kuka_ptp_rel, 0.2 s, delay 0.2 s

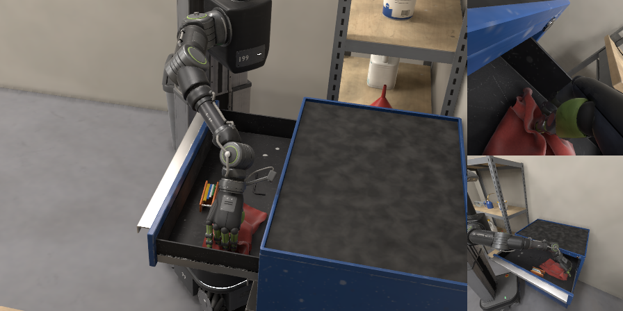R joints 101 41 45 51 -95 -46 67, 644 -391 869, 0 0 -100, 71 -71 0, 0, tips 17 47 113, 24 62 112, 7 59 116, -11 54 111, -28 91 94. Torso joints 770. Camera 1634 -1031 1976, -68 44 -58, 53 85 2

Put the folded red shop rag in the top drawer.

PTP_REL {A1 -0.74, A2 0.88, A3 2.07, A4 0.96, A5 -2.35, A6 -0.79, A7 0.88}
GRIP(0.1)
SET_torso({t1 -1.0})
